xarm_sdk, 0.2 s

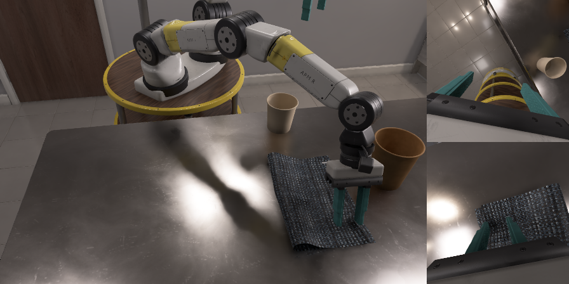R 851 -334 925, 24 -27 -93, -75 -67 0, 40. L 489 161 1195, 0 0 -100, 0 -100 0, 110. Camera 892 -912 1577, -46 61 -65, 80 60 -1
right.set_servo_cartesian([851.2, -334.2, 924.9, 179.8, -21.0, -48.2])
right.set_gripper_position(307)
left.set_servo_cartesian([488.9, 161.1, 1195.3, -179.9, 0.1, 0.0])
left.set_gripper_position(850)

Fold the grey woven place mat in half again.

right.set_servo_cartesian([849.8, -335.2, 924.2, 180.1, -21.0, -48.5])
left.set_servo_cartesian([489.2, 161.2, 1195.1, -179.9, 0.1, 0.0])
